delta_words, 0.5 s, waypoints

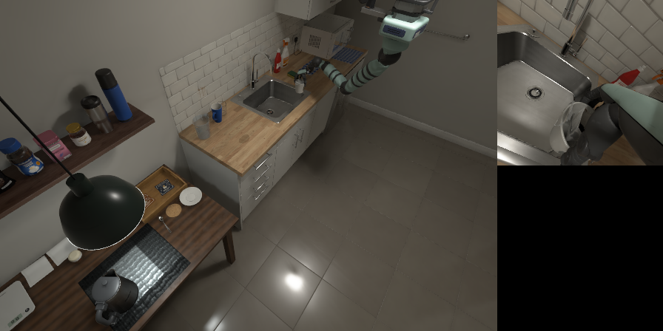R 425 1114 1836, 4 100 -4, -72 6 69, 79, tips 15 -2 125, 24 91 125, 5 94 126, -14 88 122, -36 85 110. Base. Camera 1397, -1 77 64, 100 1 0

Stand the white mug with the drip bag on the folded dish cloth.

R left 1 up 1 tipaway 0 close 15t501529501i498480499m500488499r500495500l500501499 B527469483
